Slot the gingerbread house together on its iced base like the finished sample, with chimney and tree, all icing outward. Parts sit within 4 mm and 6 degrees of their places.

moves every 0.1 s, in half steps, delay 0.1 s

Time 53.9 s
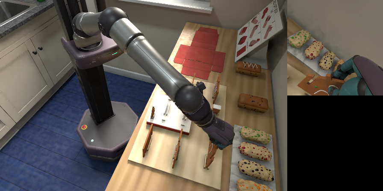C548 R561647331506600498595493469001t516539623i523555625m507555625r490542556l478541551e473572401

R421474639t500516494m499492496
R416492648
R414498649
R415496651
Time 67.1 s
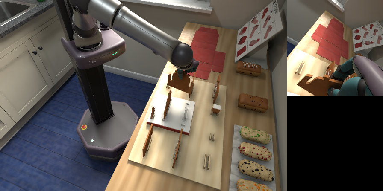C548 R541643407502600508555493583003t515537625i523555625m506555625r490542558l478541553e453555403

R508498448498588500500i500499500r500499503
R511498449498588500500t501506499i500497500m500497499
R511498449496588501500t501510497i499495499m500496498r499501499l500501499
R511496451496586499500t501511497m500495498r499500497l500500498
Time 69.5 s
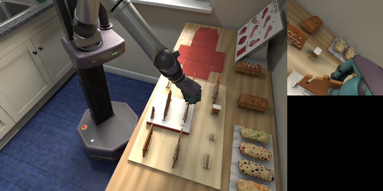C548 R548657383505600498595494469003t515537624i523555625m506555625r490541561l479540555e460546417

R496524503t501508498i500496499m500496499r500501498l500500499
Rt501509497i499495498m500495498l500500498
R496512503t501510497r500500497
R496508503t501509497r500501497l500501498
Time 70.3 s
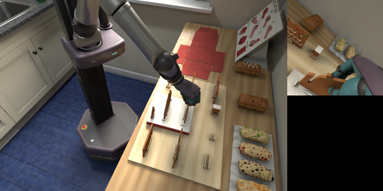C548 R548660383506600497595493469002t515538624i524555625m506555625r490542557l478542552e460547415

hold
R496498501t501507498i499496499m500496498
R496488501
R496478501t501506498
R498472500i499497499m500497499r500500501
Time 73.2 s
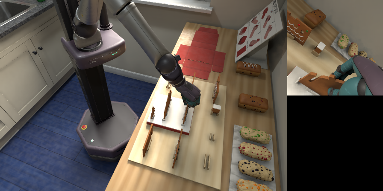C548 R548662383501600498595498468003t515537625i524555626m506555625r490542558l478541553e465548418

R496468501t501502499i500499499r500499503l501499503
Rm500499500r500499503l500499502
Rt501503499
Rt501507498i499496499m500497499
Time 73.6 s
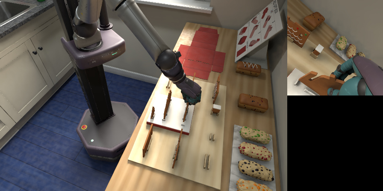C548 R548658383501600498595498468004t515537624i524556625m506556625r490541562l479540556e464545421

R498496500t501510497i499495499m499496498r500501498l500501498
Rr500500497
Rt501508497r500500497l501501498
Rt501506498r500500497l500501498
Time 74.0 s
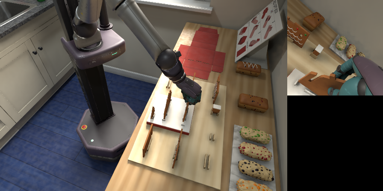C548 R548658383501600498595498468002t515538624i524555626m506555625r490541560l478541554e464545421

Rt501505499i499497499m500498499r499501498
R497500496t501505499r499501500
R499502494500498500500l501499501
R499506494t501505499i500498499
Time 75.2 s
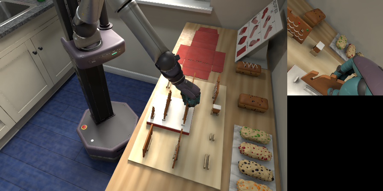C548 R548662383501599490595496469003t515537625i524555625m506555625r490541560l478540556e466547421

Rt500503499
Ri500499500r500499504l501500501
hold
R497510507t499504499m499500500
R498500509
R500490508
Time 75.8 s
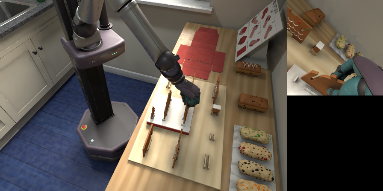C548 R548662383501599489595495469004t515536625i524555625m506555625r490541560l479540556e467547421

R500482508t499503499
R499480506
Rl500500501
R496490501r500500501
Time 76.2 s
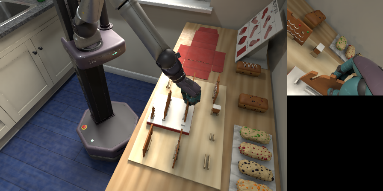C548 R548660384501600490595496469004t515537625i524555626m506555626r490540563l479540557e466545423

hold
Rr500500501
hold
hold
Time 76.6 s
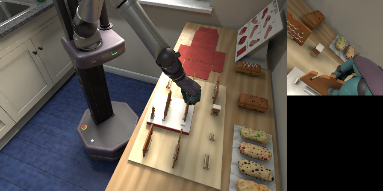C548 R548659384501600490595496469004t515537625i524555626m506556626r490540563l478540558e466545424

R492500500
R487504498
R487506498
R492508500
R498514500
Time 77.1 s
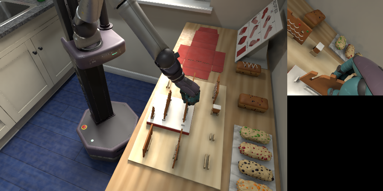C548 R547660384501600490595496469004t515537625i524555626m506556626r490540563l478540558e465545423

R500520500
R506524499500500508500
R510522498501500514500
R510514500501500514500
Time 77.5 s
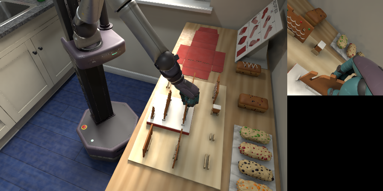C548 R547663384500600490595497469004t515537625i524555626m506556626r490540563l478540558e467547421

R506506501
hold
Rl501500499
hold
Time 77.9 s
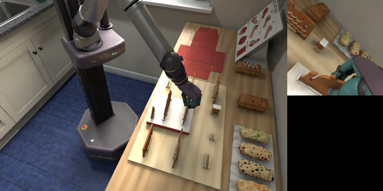C548 R548665384494599491595503469004t515536625i524555626m506555626r490540563l478540558e473548426

hold
Rt500502500i500499500r500501500
R496500501t500501500i500501500r500500501l500500501
R496496503t500498500i500502500m500502500r500500501
R496494503t500496500i500505500m500505500
R496494503t500489500i500511500m500511500
Ri500511500m500511500r500500502l500500501
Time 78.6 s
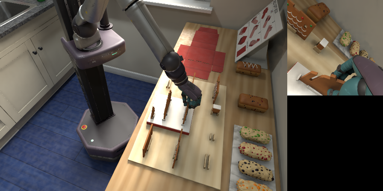C548 R548664384494599491595503469008t515534625i524557626m506557625r490541564l479540558e473547427

hold
hold
hold
Rl501499501
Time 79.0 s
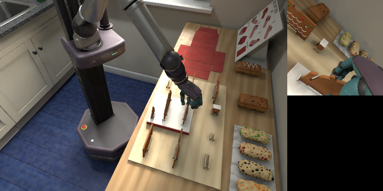C548 R548664384494599491595503469029t515525625i524568626m506568625r490540565l478540559e473547427

R498488500
R498470498
R495440497e490474534
R493410495
R479402484
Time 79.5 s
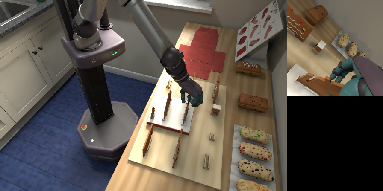C548 R548659383494599491595503469029t515525625i524568626m506568625r490540566l479539560e472545429

R455422468502500498500
R420456442503500495500t500496500i500504500m500504500
R389482421506500491500
R370500407506500489500
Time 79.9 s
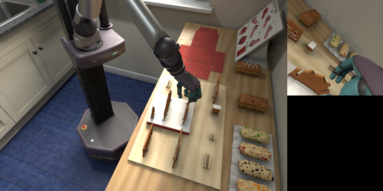C548 R540647377495600491595502469033t515523625i524570626m506571625r490540566l479539560e464539432

R361512402508500488500
R364540404508500488500
R366576403508500488500
R382594417506500491500e400572391
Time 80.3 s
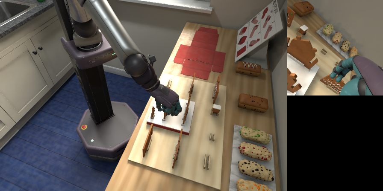C548 R518650362502600496595497469037t515521625i524572626m506572625r490540566l479539560e444540417

R410586434505500493500e423568415
R444558462e453548448
R472530483e475526474
Re490510490
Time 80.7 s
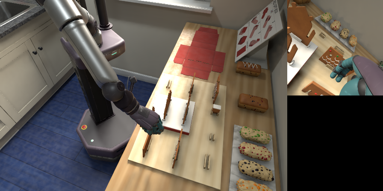C548 R504664351506600499595494469037t515521625i524572626m506572625r490540566l479539560e430551401

hold
hold
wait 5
R500510502500500498500
R500522500
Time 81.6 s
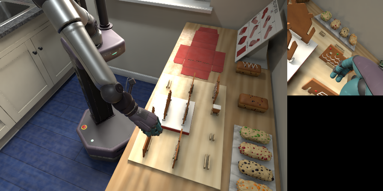C548 R504664350505600498595494469037t515521625i524572626m506572625r490540566l479539560e428552400

R502536500
R502542500t500508500i500494500m500494500
R502540502m500490500
R502532502t500507500i500494500m500495500
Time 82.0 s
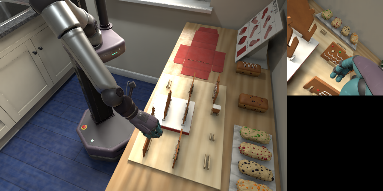C548 R504669350506600498595494469034t515522625i524571626m506571626r490540566l479539560e427556397

Ri500496500m500498500
Rt501512497i499494499m500496498r500500499l500500499
Rt500503500i500497500m500497500r500500501
Rt501510497i499494498m500495498r500500499
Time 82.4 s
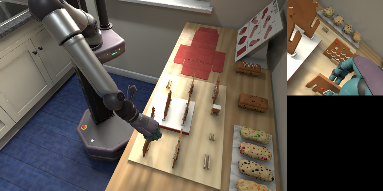C548 R504674350506600498595494469017t515532624i524563625m506564625r490540566l479539560e427560394

Rt500501501i500496500m500497501r500500501
Rt500502501m500496501
Rt499500501i501498501l500500501
Rt500506498i500497499m500497498
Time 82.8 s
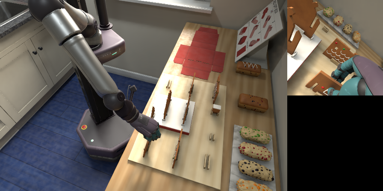C548 R504674350506600498595493469007t515537624i523558625m506559625r490540566l479539559e426560394

Rt502522491i498489496m500489495r500500497l500501498
Rt504533483i497483493m499484491l501500497
Rt504530485i497484493m499485492r500500497l501501497
Rt504527487i497486494m499487493r500500497l501501497
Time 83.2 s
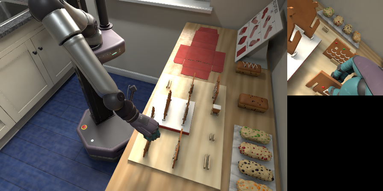C548 R504674350506600498595493469000t515541623i524556625m506556624r490540564l478539558e426560394

Rt503524489i497488495m500488494r500500497
Rt503521490i498489495m500490495r500500497l500500498
R500490500t502518492i498491496m501492496r500500497l500500498
R500472500t502516494i498492497l500500498
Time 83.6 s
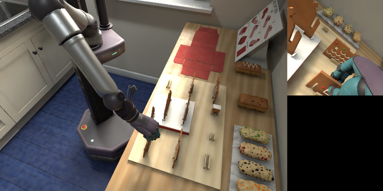C548 R504674350506600498595493469000t515540623i524556625m506556624r490540561l479540555e427560394

R500450502t502515494m499493497r500501497l500501498
R503430504500496500500l500501498e518452539
R509428513500484500500i498492497e517456537
R519440523500464500500r500501499l500501499e519474523
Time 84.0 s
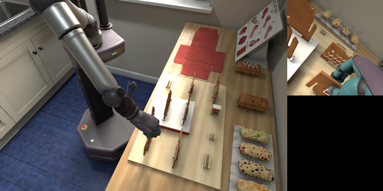C548 R505667350506600498595493469001t515540623i524556625m506556625r490541557l478541552e428555398

R529454535500444500500e518494507
R539460543500428500500e522508496
R544458551500418500500t502516493i499491496m500492496r499502499e526514489
R545456556500412500500e532520486
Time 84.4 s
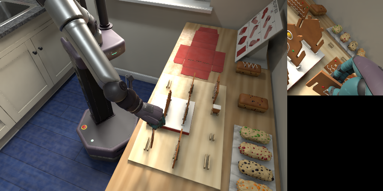C548 R509658355507600500600493496001t515540623i523556625m505556625r490542556l478542551e431552401

R545456556500412500500e539524482
R547456556500412500500t502518493i498491497m500491496
R549456554500412500500t502520491i497490496m500490495
R549456556500412500500
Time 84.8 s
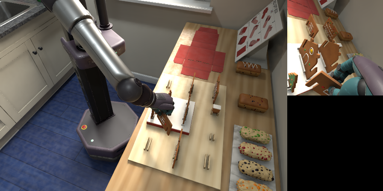C548 R517651364506600502589494545001t515540623i524556625m506556625r489543556l478542551e436555399

R549456554500414502500t502519492i498490496
R547456554500416502500
R542466547500426502500m498491496
R532478539500444500500t502518493
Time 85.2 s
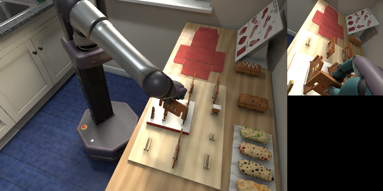C548 R526644373504600505556494583001t515540623i523556625m507556625r489543556l478542551e447561396

R519498525502464500500t502517493i498491497m499492496
R507514513
R501522506
Rt502516494i499492497
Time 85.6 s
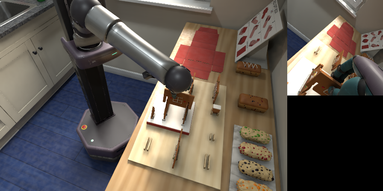C548 R530642378502600506532494595001t515540623i523556625m506556625r489543556l478542551e455565396

Rm499493497
Rt501515495
Rt501514495i498493497m499494497
Rt501513495
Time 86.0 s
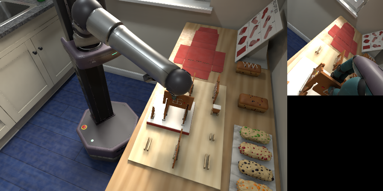C548 R530644378502600506531493595001t515540624i524556625m506556625r489543556l478542551e455566395

Rt501512495i499494497m500494497
Rt501512496i499494498
Rt501513495
R496498501t502516494i499492497m499493496
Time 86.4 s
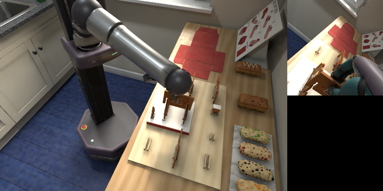C548 R530644378502600506531493595001t515540624i523556625m506556625r489543556l478542551e455566395

hold
Rt502515494m500493497
hold
R498498500
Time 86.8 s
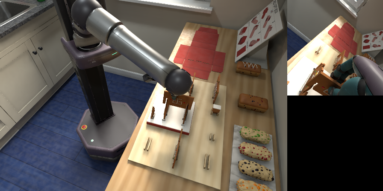C548 R530644378502600506532493595001t515540624i524555625m506556625r489543556l478542551e455566395

hold
hold
R496498499500502498500t501514495i498494498
R493500495501504494500
R493500493502508491500
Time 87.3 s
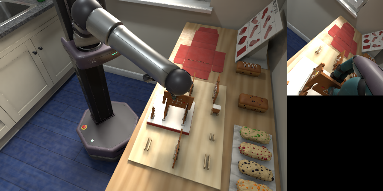C548 R530644378502600506532493595001t515540624i524555625m507556625r489543556l478542551e455566395

R493502493502508491500t502513496m499493497
Rm499494497
Rt501512496i499494498
Rt501510496m499495497
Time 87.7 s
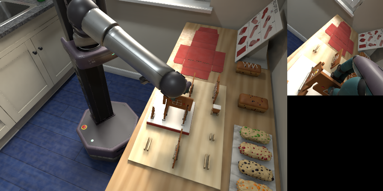C548 R529645377507600507535491593001t515540624i524556625m506556625r489543556l478542551e452566394

R498498500t501508497i499495498m500496498
Rt501507497i499496498
Rt501509497
R496500501t501512496i499495499m499495498
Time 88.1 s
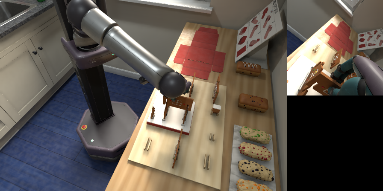C548 R529645377507599507535491593002t515539624i524556625m506556625r489543556l478542551e452566394

R494502503498496502500t502516494i499493498m499493497
R494508503t502517493i498491497m499492496
R495516505498496502500t502515495
R496526503t501513495i499492497m500493497
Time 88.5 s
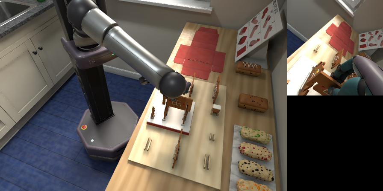C548 R529645377506600507534492594001t515540624i524556625m506556625r489543556l478542551e453566394

R496530501i499493497m500494497
R498526500t501512496i499494498m500494498
R498516500t501511496i499495498m500495498
Rt501510497
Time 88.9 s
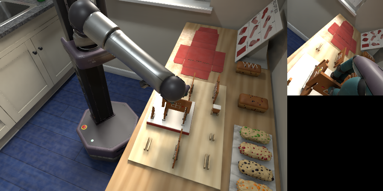C548 R529650377505600506533492594001t515540624i524556625m506556625r489543556l478542551e453568393

Rt501509497
Ri499496499
Rt501508497i499497499m499496498
Rt501507498
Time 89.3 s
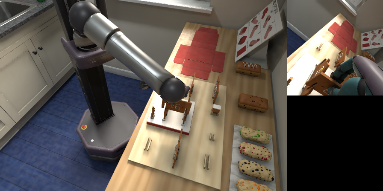C548 R529651377505600506533492594002t515539624i524556625m507556625r489543556l478542551e453569393

R496498503498500500500
R494498501494500501500
R494498501492500500500t501508498
R496498501492502500500
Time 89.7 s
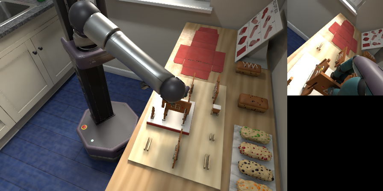C548 R529651377505600505533493594002t515539624i524556625m506556625r489543556l478542551e453568393

R496496501t501508497m500497499
Rt501507498
Rt500505498i500498499m500498499r500499501l501499501
Rr500499502
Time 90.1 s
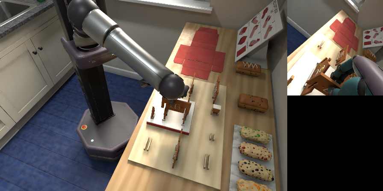C548 R528651377505600502534496594002t515539624i524556625m506556625r489543556l478542551e453566394

Rl501499502
Rt501507497i499497499m500497498
R496506501498500498500t501511496i499495498m500495497l500501500
R494516501497500496500t501513495i498494498m499494497r500501499l500501499
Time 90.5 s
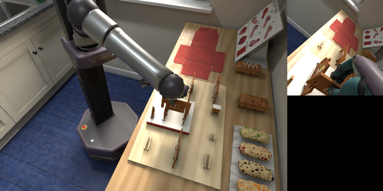C548 R528651377505600502534496594002t515539624i524556625m506557625r490542558l479541553e453566394

R492530500495500495500t502517493i498492497m499492496
R494540499497500494500t502520492i498491497m499491496r500501498l500500499
R496548499t503520492i498490497m500490496
R498552498t503521492
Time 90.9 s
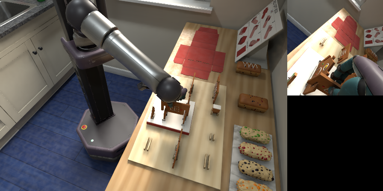C548 R528656377508600500534497594001t515540623i524556625m506556625r490543556l478542551e452567394

R498550498498502498500t503519492
R496544501t502516494i499492497m499492497
R496528501t502512495i499494497m499494497
R496516501500500500500t501509497i499495498m499495498
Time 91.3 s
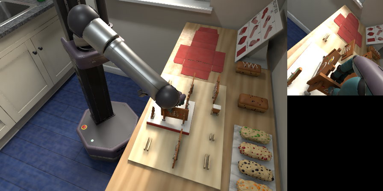C548 R528664376509600499535498594001t515540624i524556625m506556625r490543556l478542551e452570391

Rt501507498i499496499m500496499
Rt501508497m500496498
Ri499496498m500495498
Rt501507498i499496498m500496498
R496496501t501506498
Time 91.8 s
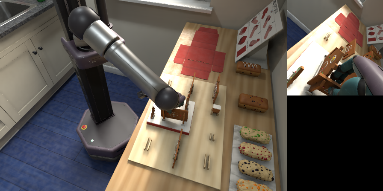C548 R528666376509600499535498594002t515539624i524556625m506557625r490543556l478542551e452572391

R496492501t501510497i499495498m499495498
R496484501t502512496i499494498m499494497
R496468501
R496454501
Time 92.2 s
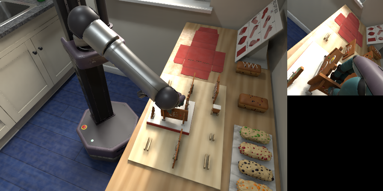C548 R528664376509600499535498594002t515540624i524556625m506556625r490543556l478542551e452571391

R494442501m500494498
R494436501
R494434501
R496436503t501510497i499495499m499495498
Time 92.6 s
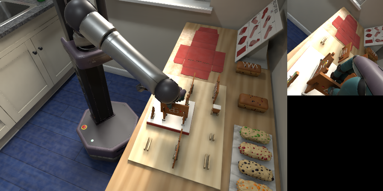C548 R527655376509600499535498594002t515539624i524556625m506556625r490543556l478542551e451567393

R498438502t501509497m499496498
R499440504t501508497i499496498
R499452504t501506498i499497499m500497499
R498466502t500504499i500498499m500498499r500499501
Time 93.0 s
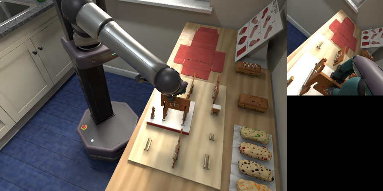C548 R527645377509600499535498594002t515539624i524556625m506556625r490543556l478542551e449562396

R498482500t500506498i500497499l501500501
hold
Rt501507498m500497499
Rm500496498
